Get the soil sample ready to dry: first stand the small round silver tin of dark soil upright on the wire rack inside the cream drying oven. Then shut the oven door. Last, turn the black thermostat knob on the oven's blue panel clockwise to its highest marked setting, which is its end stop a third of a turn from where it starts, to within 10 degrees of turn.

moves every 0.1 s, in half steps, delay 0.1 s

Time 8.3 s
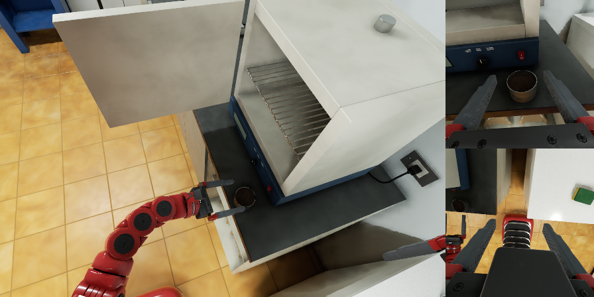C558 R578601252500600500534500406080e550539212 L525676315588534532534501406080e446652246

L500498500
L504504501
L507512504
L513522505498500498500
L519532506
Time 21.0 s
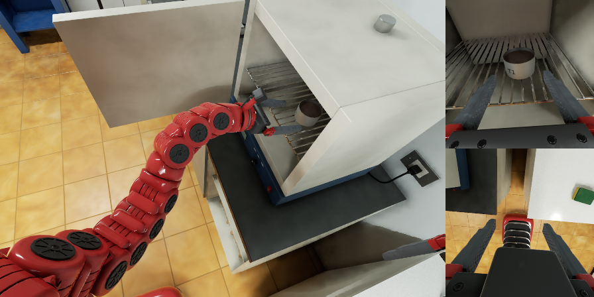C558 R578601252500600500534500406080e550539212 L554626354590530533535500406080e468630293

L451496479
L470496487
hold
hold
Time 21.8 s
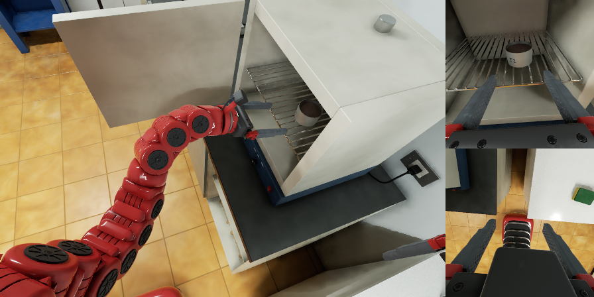C558 R578601252500600500534500406080e550539212 L545626351590530532534499406080e462632292

L436510500490500498494
L418514501486500497500
L402516501484498497494
L392520497482498498500e440512493
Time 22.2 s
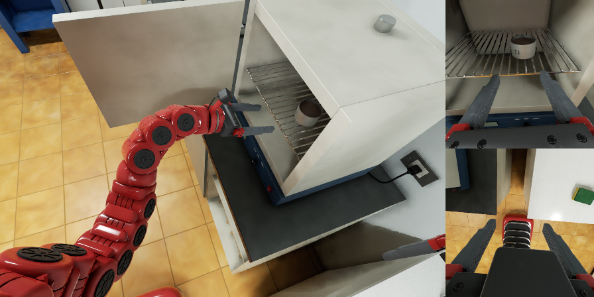C558 R578601252500600500534500406080e550539212 L536627351590530531534494406069e457633291

L389522494482496498494
L388520496482496498500
L388516496482496498494
L385514500484494499500e439504497
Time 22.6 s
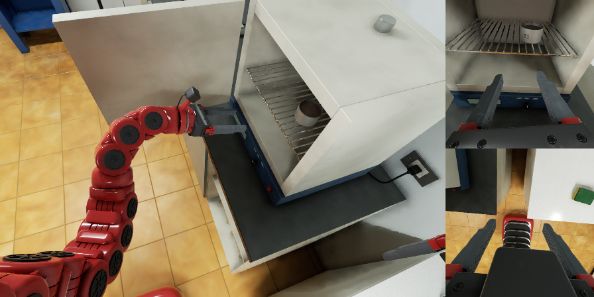C558 R578601252500600500534500406080e550539212 L516631351590532530537483408052e444635290

L385516500484494499494
L385516500484494499500e423504497
L385518500482492498494
L385518500482492498500e403500493
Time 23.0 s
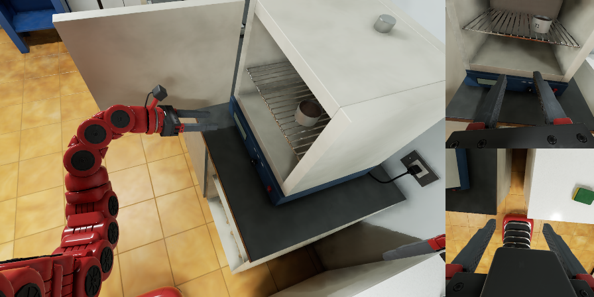C558 R578601252500600500534500406080e550539212 L498634352589534531540475412040e432636289

L384518497482490498494
L386518498484488499500e401494483
L388516496484486499494
L388514498484486499500
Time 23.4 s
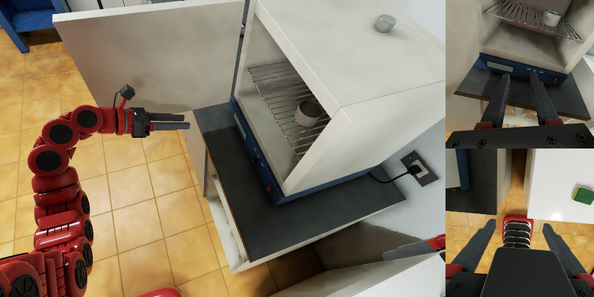C558 R578601252500600500534500406080e550539212 L479638352587536533545466417028e416636286

L386512498484486497494
L384514497484486497500e421488477
L384516495484484497494
L384518495484482497500
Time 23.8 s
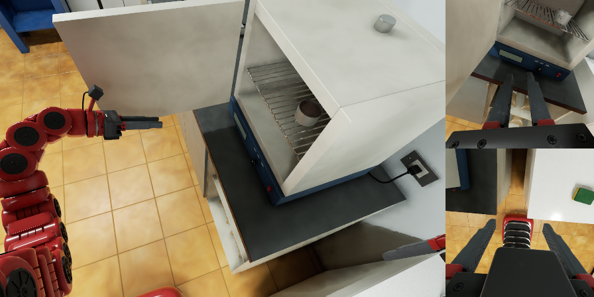C558 R578601252500600500534500406080e550539212 L460641353585538536551458425016e403634282

L386516498484480497495
L387516500485480495500
L387518504483480494497
L388518506483478494500
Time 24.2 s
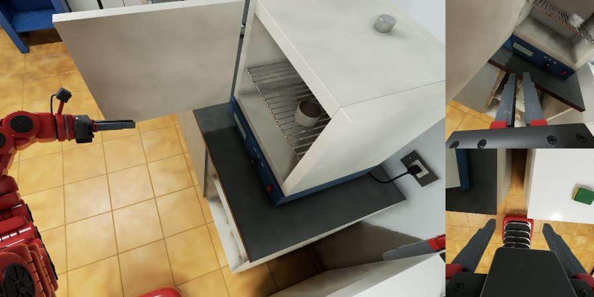C558 R578601252500600500534500406080e550539212 L444643353582539541556451434010e396633279

L388518508483476494497
L387520510481476494500
L386518516483474492500
L390518525482472490500
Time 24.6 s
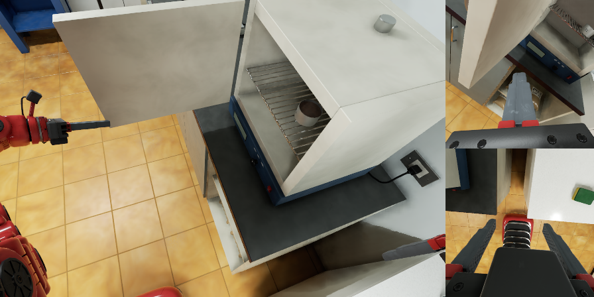C558 R578601252500600500534500406080e550539212 L423647355578540548562441448000e385629277

L398518535482472490500
L414520549482472488500
L430516558484474488500
L453516567486476489500
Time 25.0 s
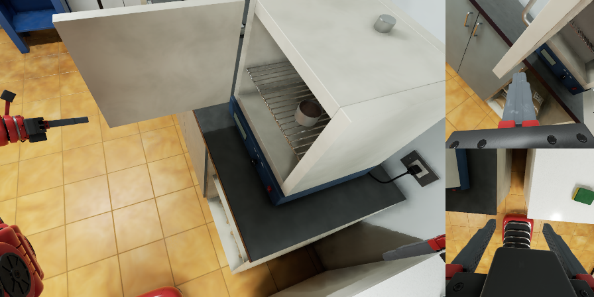C558 R578601252500600500534500406080e550539212 L407650362573540555564432464000e380626282

L469514569488478489500e504490556
L485510568490482492500
L499510559491486494500
L507504551493490494500
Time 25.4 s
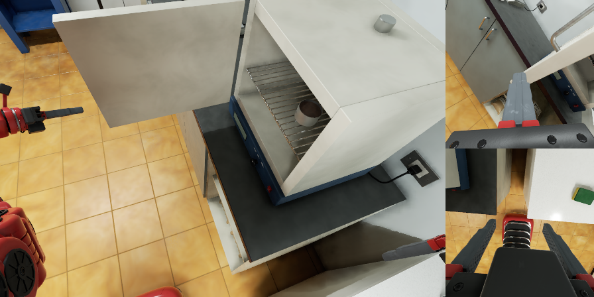C558 R578601252500600500534500406080e550540212 L401653372570539560563426475000e380624289

L509504541495492497500
L508504530495492497500
L506504522
L503500513
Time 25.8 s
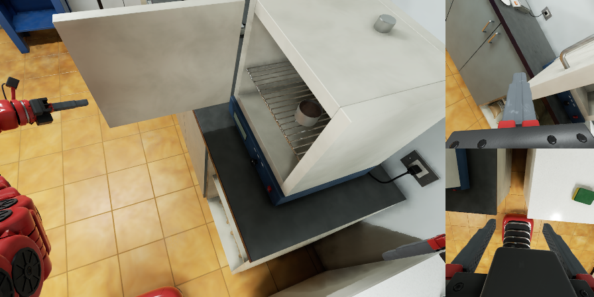C558 R578601252500600500534500406080e550540212 L403654380568540562562423482000e382622296

hold
hold
hold
hold
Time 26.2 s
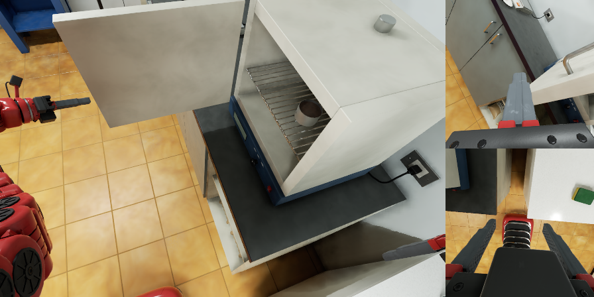C558 R578601252500600500534500406080e550540212 L403654382567540563562423483000e383622297

L510498502497498495500e508490510
L521502509496498491500
L532504513492498488500
L538508514491496486500
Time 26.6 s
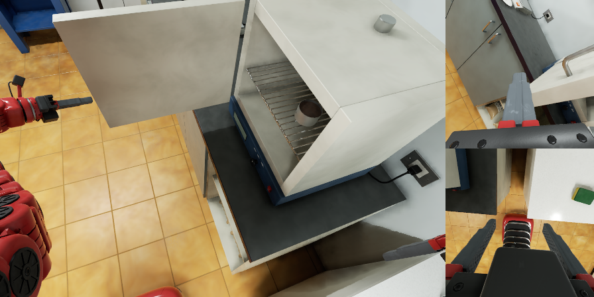C558 R578601252500600500534500406080e550539212 L405654383568539562560421484000e384621298

L543506511487498483500
L545504508487498483500
L545504500487500485500
L544504493489502485500
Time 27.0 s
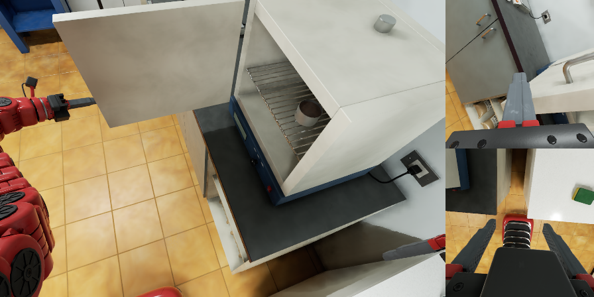C558 R578601252500600500534500406080e550539212 L412656385570537561552415491000e387621300

L538504486490504488500
L531502482492504488500
L526500477494506490500
L520500474493506492500
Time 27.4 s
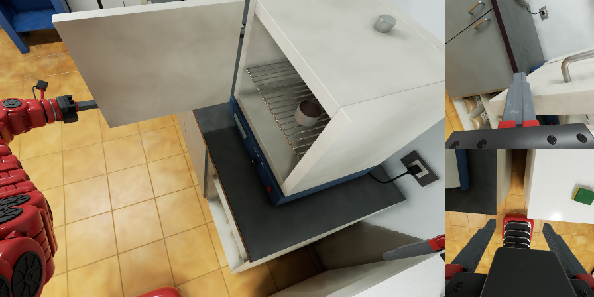C558 R578601252500600500534500406080e550539212 L419657383574535557546411495000e390624300

L517498471495508493500
L515496468495508493500
L515496467497508493500
L516496465497508495500
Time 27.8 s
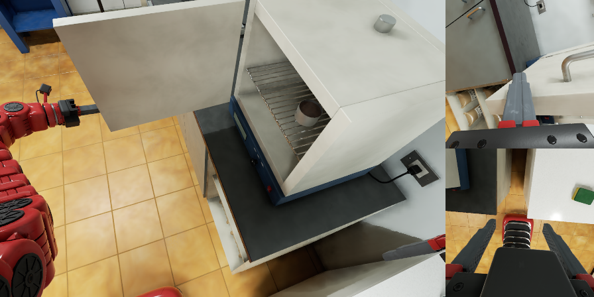C558 R578601252500600500534500406080e550539212 L422657378578534553542409496000e389625298

L517496461497510495500
L520496457497512495500
L520498453497512495500
L523500450497514495500
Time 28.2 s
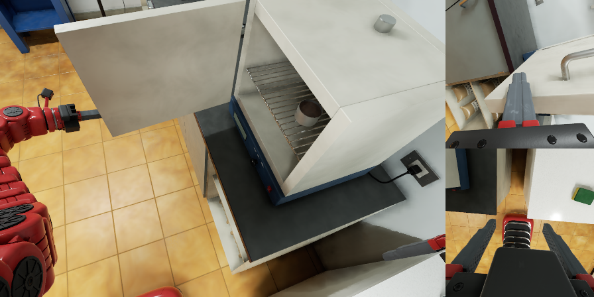C558 R578601252500600500534500406080e550539212 L425657373581533548540408495000e389626295

L526500444497514495500
L529498441497516495500
L534496438497518495500e502520474
L537496432497520497500
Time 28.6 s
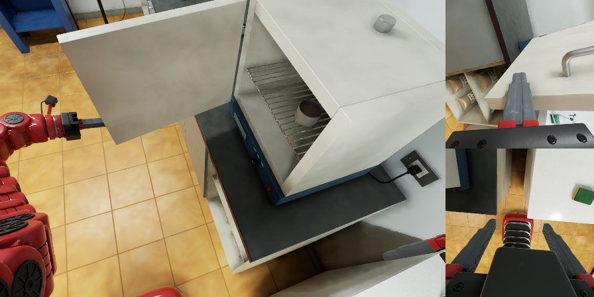C558 R578601252500600500534500406080e550539212 L429657364585532541538408494000e389628291

L544496428497522497500
L549492427496524499500e511516476
Re502492500 L553494426498524500500e517516479
Re502492498 L555498424498526500500e521518480
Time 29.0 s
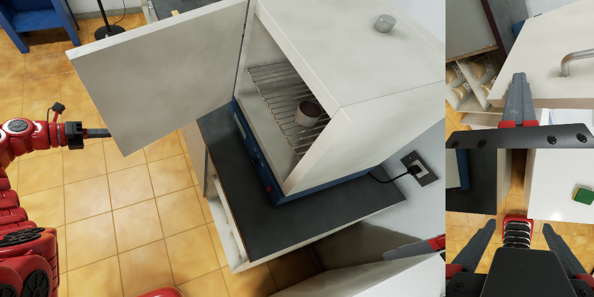C558 R578601252500600500534500406080e550540212 L437657353590532531536407492000e389631285

Re502492498 L559496427500526500500e528520484
Re502492498 L558496429500526502500e531520488
L562498432500526502500e535514489
L565494436502526502500
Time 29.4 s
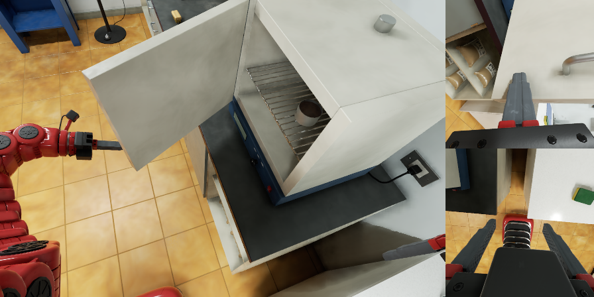C558 R578601252500600500534500406080e550540212 L447657341593533517535407488000e390633281

L569496439502528500500e529498498
L572498440502528500500
L574496444502528500500e519492508
L573496446502528500500
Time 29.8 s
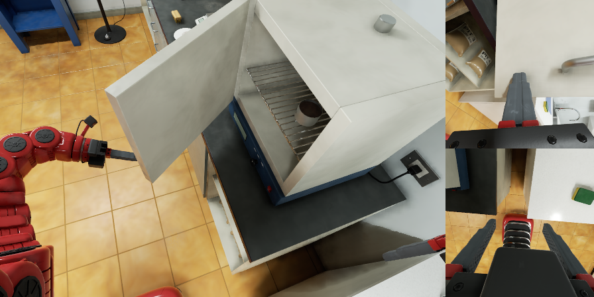C558 R578601252500600500534500406080e550538212 L458657331594534504534408481000e395634280

L573498448502528500500
L574496451502526500500e529496519
L575496455502526498500
L575496457504526499500
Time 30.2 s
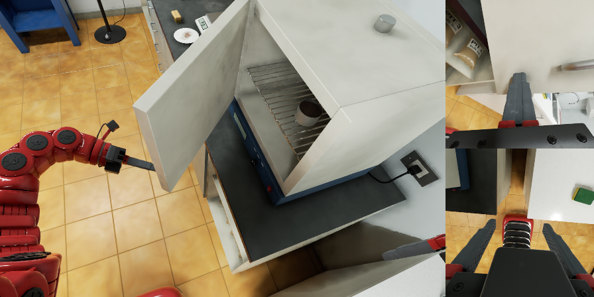C558 R578601252500600500534500406080e550539212 L472657322593534487530408475000e400633282

L576496461507524497500
L578496464507522497500
L579496466507520497500
L580496470507518497500
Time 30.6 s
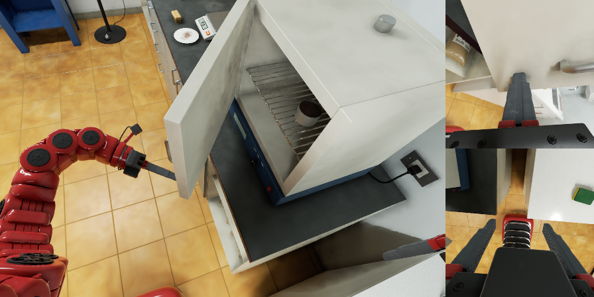C558 R578601252500600500534500406080e550539212 L485657316591534476525409468000e407634285

L581498475507514495500
L583498477507512495500
L582498479509510496500
L584498481509508496500
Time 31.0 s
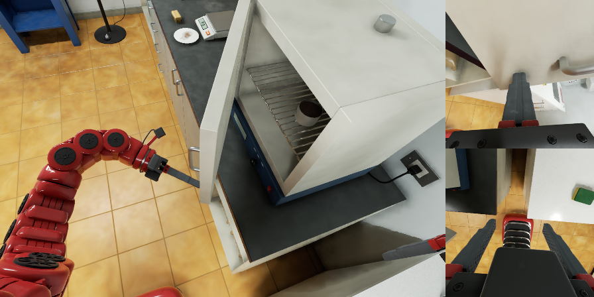C558 R578601252500600500534500406080e550539212 L497657313590533471521409463000e414636288

L585496484511506494500
L585496486511504494500
L585494488511502494500e559514501
L581494493511498494500
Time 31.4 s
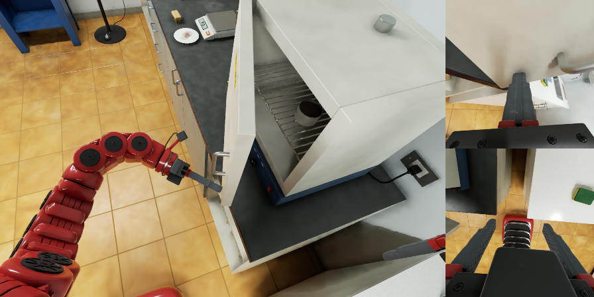C558 R578601252500600500534500406080e550539212 L513657310589532469516411457000e425638290

L576494498511496494500
L571496501511496494500
L565498504511494494500
L560496507511492494500
